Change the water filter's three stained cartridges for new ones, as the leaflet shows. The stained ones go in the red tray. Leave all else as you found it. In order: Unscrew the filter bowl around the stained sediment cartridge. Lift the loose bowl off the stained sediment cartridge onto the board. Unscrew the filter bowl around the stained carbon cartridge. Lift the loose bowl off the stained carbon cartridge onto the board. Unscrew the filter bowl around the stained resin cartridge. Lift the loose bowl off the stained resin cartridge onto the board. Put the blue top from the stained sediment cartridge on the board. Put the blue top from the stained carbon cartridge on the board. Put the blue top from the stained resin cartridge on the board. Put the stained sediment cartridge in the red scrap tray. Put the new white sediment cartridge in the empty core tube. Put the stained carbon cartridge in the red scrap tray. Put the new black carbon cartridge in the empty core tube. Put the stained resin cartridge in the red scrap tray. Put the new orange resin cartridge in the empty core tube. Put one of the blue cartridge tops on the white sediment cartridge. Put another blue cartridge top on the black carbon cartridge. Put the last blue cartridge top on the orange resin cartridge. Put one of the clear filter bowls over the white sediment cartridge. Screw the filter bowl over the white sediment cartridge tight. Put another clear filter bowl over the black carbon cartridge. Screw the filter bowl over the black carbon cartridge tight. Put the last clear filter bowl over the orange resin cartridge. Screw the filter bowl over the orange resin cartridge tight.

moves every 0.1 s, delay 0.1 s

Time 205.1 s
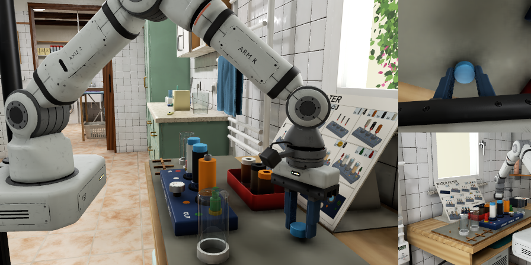C511 R547569382501600501442499582033e475459408

R500486500
R500495500
hold
hold
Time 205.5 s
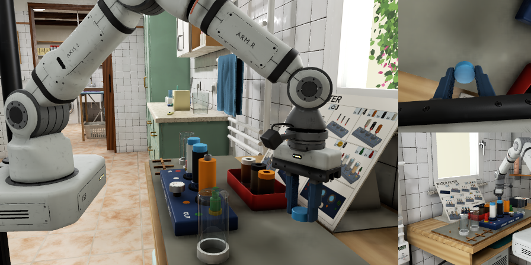C511 R547564382501600501442499582033e474458409

R494489504502499498500
R487478508503499496500
R475468514505498494500
R467467519507498492500
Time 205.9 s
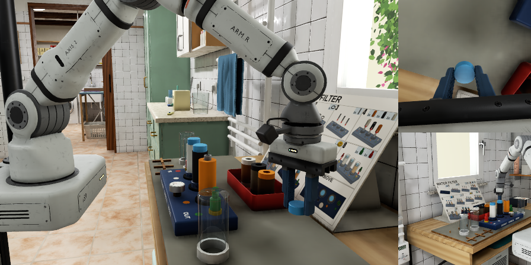C511 R545560383503600503441499581033e470453410

R462467523507498491500
R461469524507497491500
R461472524508497492500
R461474523508497492500
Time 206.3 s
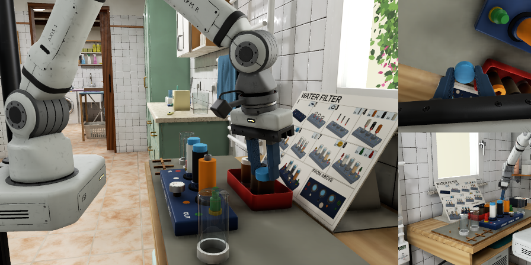C511 R529546392516598513439500579033e451437415

R459475524508497492500
R459478524508497492500
R464487521507498494500
R472497516505498496500
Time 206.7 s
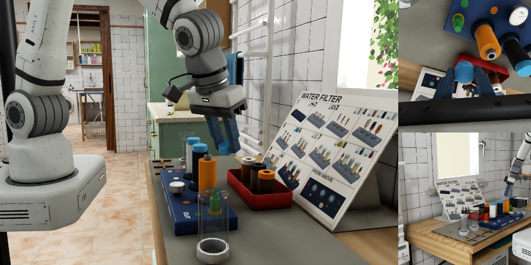C511 R512536402527593525435499576033e430428422

R483508510503499498500
R492514505
R497511501
hold
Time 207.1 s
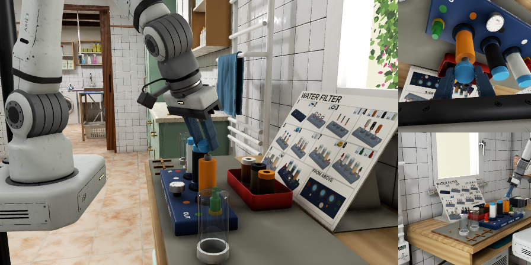C511 R503539407531590530434498575033e425426423

R500500500
hold
hold
hold
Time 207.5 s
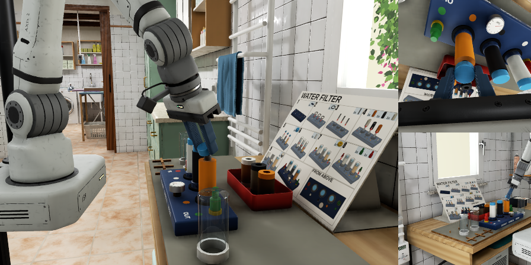C511 R503539407531591530434498575033e425426423

R499503500
R500507501
R502506502
R503503503499500501500
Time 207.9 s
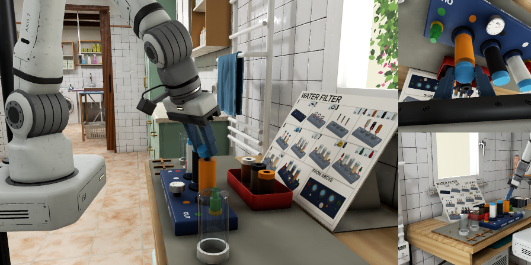C511 R503541407531590530434498575033e426426423

R503501503495500506500
R502502502490499511500
R501502501487499514500
R500502500486500514500
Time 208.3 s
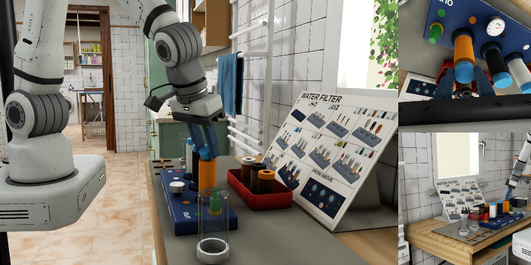C511 R505542408523595523434498575033e428427424

R499503499486501514500
R499504499488500513500
R500502499492500508500
hold
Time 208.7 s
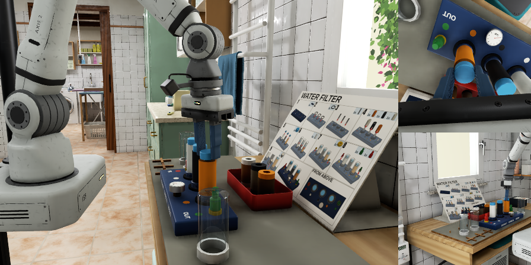C511 R505543408503600504434499575033e434428426

hold
hold
R500503500
R499505500
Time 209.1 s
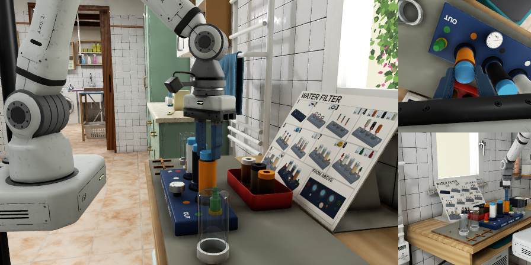C511 R505543408500600501434500576033e435428427

hold
hold
R500502500501500501516
hold
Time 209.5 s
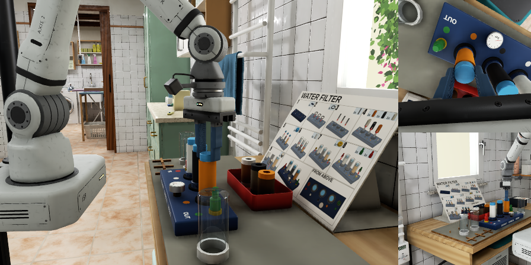C511 R505544408501600501434500576033e435429427

R500502500500500500500
hold
R499498500
R500489501500497500500
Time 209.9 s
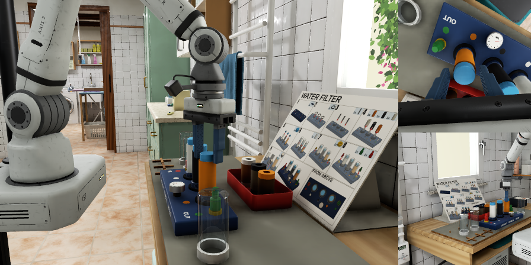C511 R504544408500600501434499576049e435429427

R499480504500494500517
R496479514500491500500
R494485526500489500500
R494491539500488500500
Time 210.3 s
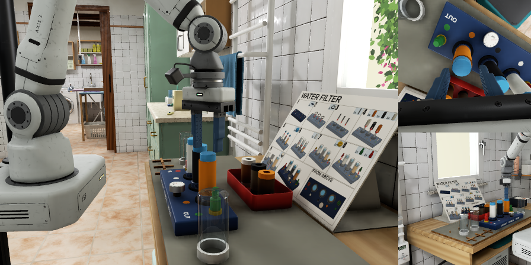C511 R503537412500600501427499569056e429426430

R493495547500487500500
R493498551501487500500
R494501551501487500500
R493503551501488500500
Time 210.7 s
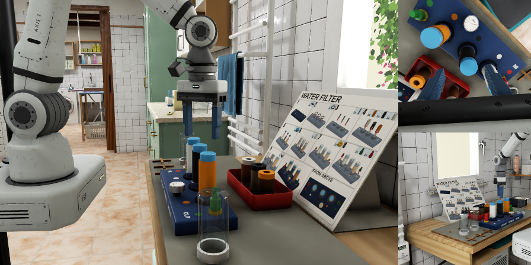C511 R501535429500600501417500556066e425425434

R492505552500488500500
R492504552500487500500
R493504552501487501500
R493504552501487501500
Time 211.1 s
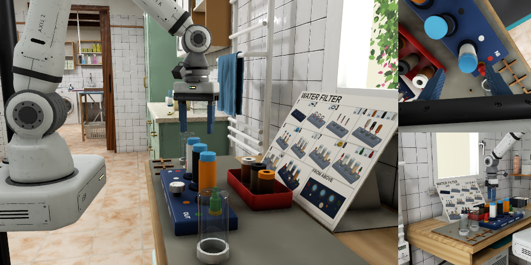C511 R498537451500600500408500539066e424425439

R493506551501487500500
R493508551501488500500
R494510550501488500500
R496513539501490500500
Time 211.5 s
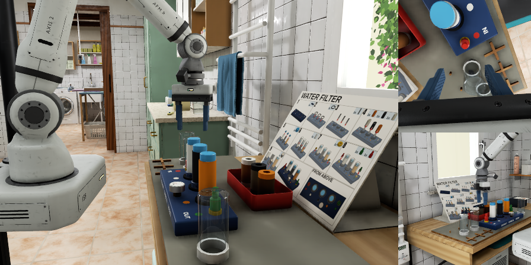C511 R494540475499600501402499519066e428427447

R498513525501493500500
R499509512501496500500
hold
hold
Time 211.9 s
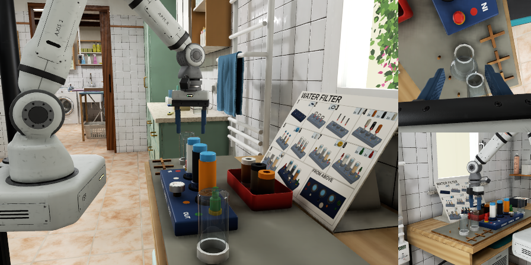C511 R493544484499600501400499510066e431428451

hold
R501511500
R501522501
R501527502
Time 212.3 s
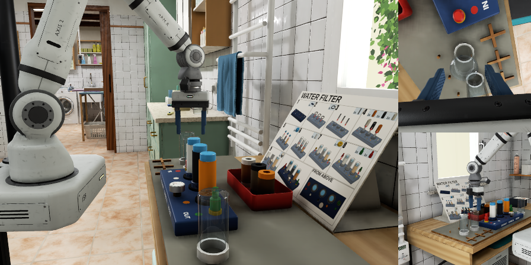C511 R493546484499600501400499510066e432428451

R501525502
R501516500
hold
hold
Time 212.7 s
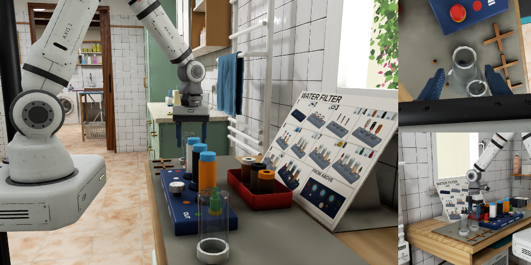C511 R494556485499600501400499510066e438431455

R499499500500500500475
hold
hold
hold
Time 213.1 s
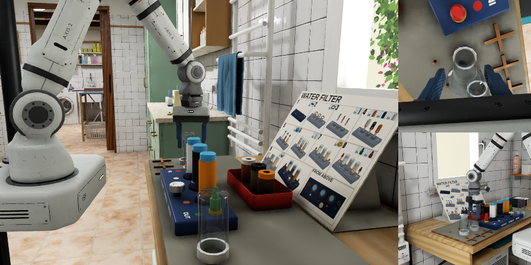C511 R494556485499600501400499510055e438431455

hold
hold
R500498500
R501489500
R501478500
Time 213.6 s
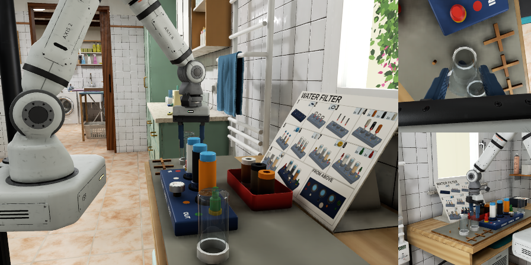C511 R494555485499600501400499510051e438431455

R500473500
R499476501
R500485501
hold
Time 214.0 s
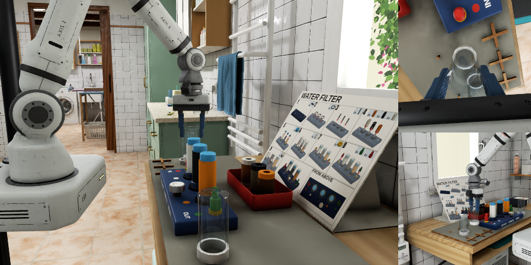C511 R494546485499600501400499510051e432429452

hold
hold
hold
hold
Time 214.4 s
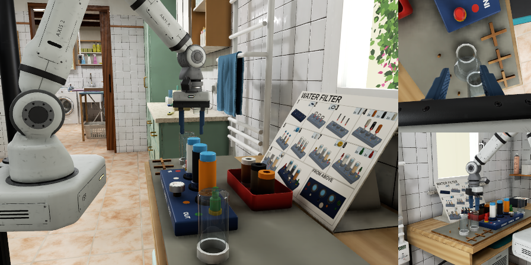C511 R494544485499600501400499510045e432428451

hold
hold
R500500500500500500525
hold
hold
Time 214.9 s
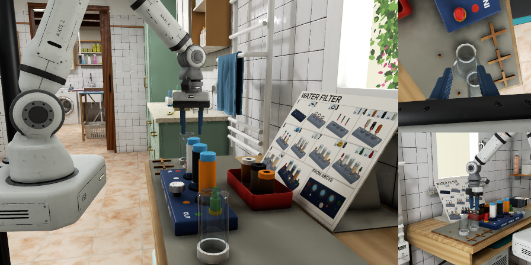C511 R494544485499600501400499510041e432428451

hold
hold
hold
R500500500
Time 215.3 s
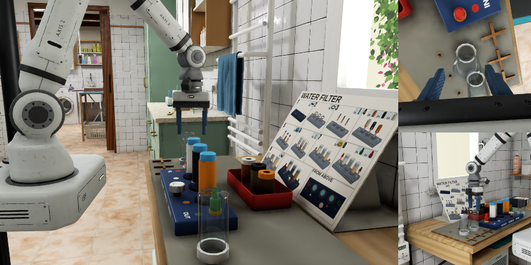C511 R494544485499600501400499510066e432428451

R499508501
R497518502
R497525501
R498525500
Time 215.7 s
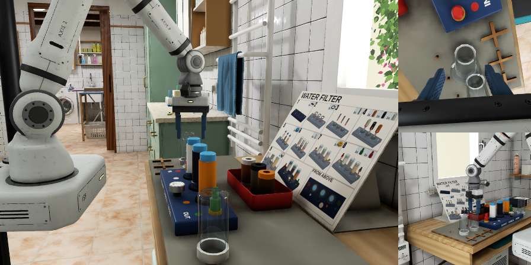C511 R493550486499600501400499510066e434429453

R499517499
hold
hold
R500499500500500500475
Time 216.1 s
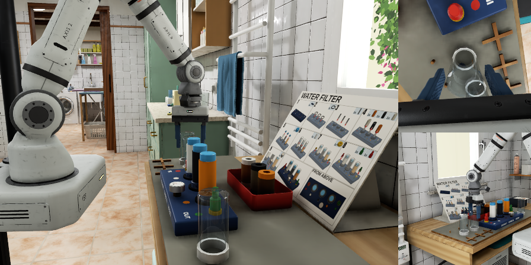C511 R493555485499600501400499510066e438431455

hold
hold
hold
hold
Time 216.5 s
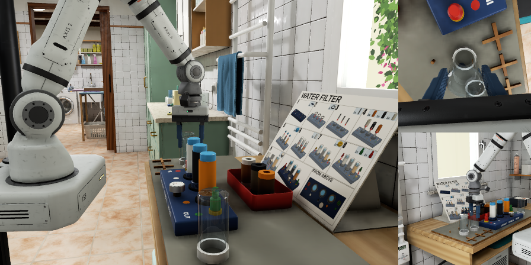C511 R493555485499600501400499510052e438431455

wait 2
R500499500
R500497501
R500490502
R500481502
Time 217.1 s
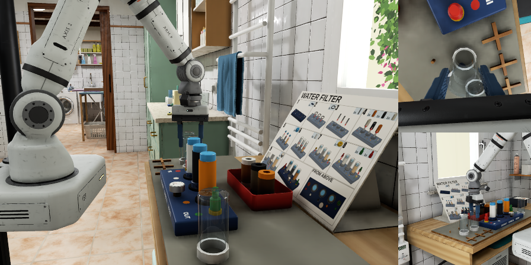C511 R493554486499600501400499510051e437431454

R499477501
R499478500
R500485500
hold
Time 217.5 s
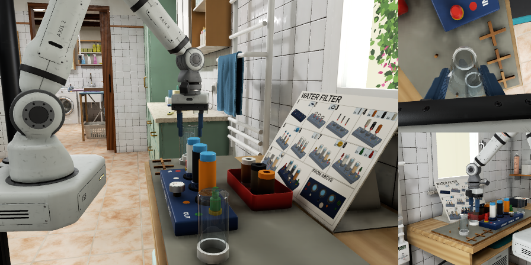C511 R493545486499600501400499510051e432428452

hold
hold
R500487499
R500474496500499500500
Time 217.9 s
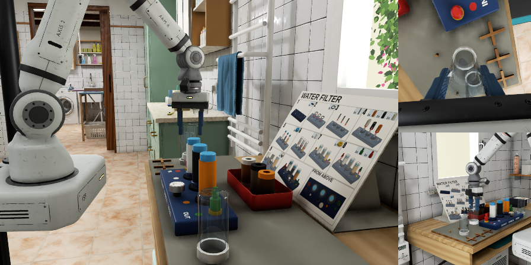C511 R493545486499600501400499510051e432428452

R500464488500498500500
R502461480500498500500
R504462470500498500500
R504467463500498500500
